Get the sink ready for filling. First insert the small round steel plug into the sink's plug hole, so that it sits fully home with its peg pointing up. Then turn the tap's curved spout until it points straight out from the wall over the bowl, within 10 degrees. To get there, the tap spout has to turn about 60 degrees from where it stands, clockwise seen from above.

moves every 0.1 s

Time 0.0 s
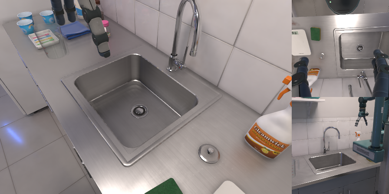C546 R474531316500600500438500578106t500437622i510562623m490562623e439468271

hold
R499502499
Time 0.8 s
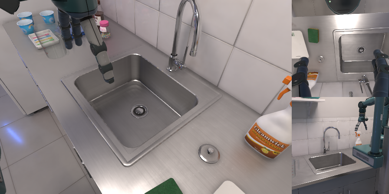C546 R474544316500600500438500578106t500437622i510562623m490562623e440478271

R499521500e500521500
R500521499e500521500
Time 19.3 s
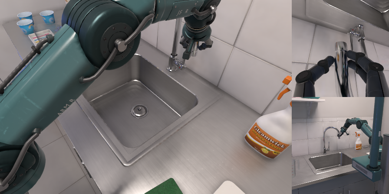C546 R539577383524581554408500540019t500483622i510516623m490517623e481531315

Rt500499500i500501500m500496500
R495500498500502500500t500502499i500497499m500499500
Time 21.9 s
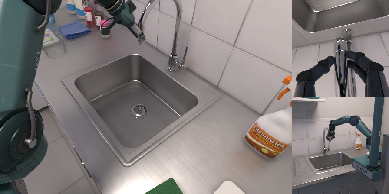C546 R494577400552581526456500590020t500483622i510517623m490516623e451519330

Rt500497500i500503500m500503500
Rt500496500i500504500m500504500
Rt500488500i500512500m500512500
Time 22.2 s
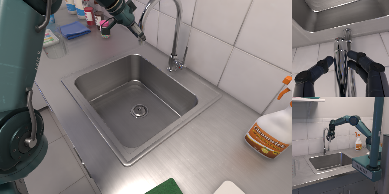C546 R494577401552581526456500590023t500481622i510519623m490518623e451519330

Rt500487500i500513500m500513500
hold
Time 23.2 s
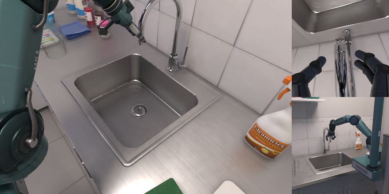C546 R491576399553581526456500590049t500468622i510531623m490531623e450518329

R473494483
R466493479
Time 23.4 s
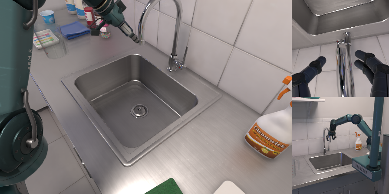C546 R485575396553581527455500590049t500468622i510531623m490531623e447516326

R464492478
R465492479
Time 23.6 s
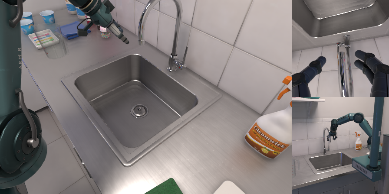C546 R477573392553581527455499589049t500468622i510531623m490531623e444513322

R470494483
R477495486
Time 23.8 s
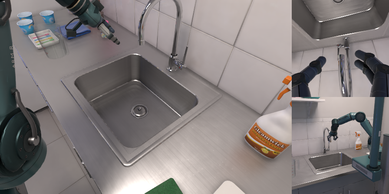C546 R471572389553581527455499590049t500468622i510531623m490531623e441511318

R488497491
hold
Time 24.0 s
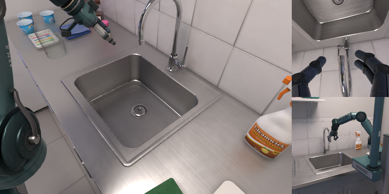C546 R469571388553581527456499590049t500468622i510531623m490531623e440510317

R500500498
hold
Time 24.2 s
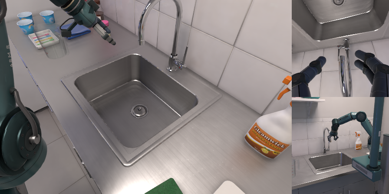C546 R469572388552581526456500590049t500468622i510531623m490531623e440510317

hold
hold
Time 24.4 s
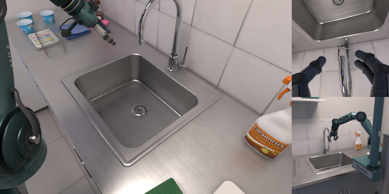C546 R469572388552581526456500590049t500468622i510531623m490531623e440510317

hold
hold
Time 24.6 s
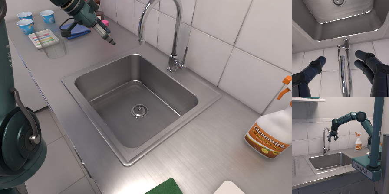C546 R469572388552581526456500590049t500468622i510531623m490531623e440510317

hold
hold
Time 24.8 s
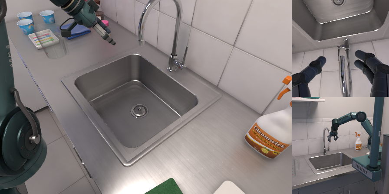C546 R469572388552581526456500590049t500468622i510531623m490531623e440510317

done
